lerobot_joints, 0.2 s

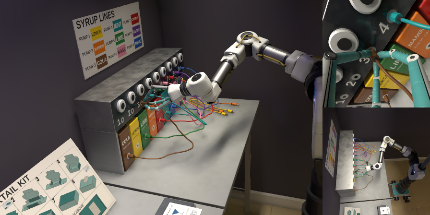R joints 110 34 -121 114 21 -68 -72, 767 -73 1117, 92 0 -39, -39 0 -92, 11, tips 0 -17 197, 7 4 198, -8 6 197. Torso joints 345. Base. Camera 128 1101 1681, 40 -82 -41, -91 -39 -10
{"j1.pos": 110.2, "j2.pos": 34.1, "j3.pos": -121.0, "j4.pos": 114.0, "j5.pos": 21.4, "j6.pos": -67.6, "j7.pos": -71.9, "grip.pos": 6, "thumb_x.pos": 0.0, "thumb_y.pos": -16.7, "thumb_z.pos": 197.3, "index_x.pos": 7.2, "index_y.pos": 4.3, "index_z.pos": 197.9, "middle_x.pos": -8.2, "middle_y.pos": 5.5, "middle_z.pos": 197.4, "t1.pos": 345.3, "forward.pos": 0.0, "left.pos": 0.0, "turn_left.pos": 0.0}

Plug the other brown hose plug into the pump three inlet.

{"j1.pos": 109.8, "j2.pos": 33.7, "j3.pos": -121.0, "j4.pos": 112.1, "j5.pos": 21.6, "j6.pos": -66.3, "j7.pos": -72.4, "grip.pos": 27, "thumb_x.pos": 0.0, "thumb_y.pos": 10.6, "thumb_z.pos": 186.3, "index_x.pos": -35.2, "index_y.pos": -18.2, "index_z.pos": 171.0, "middle_x.pos": 34.2, "middle_y.pos": -17.5, "middle_z.pos": 170.5, "t1.pos": 345.3, "forward.pos": 0.1, "left.pos": 0.1, "turn_left.pos": 0.0}
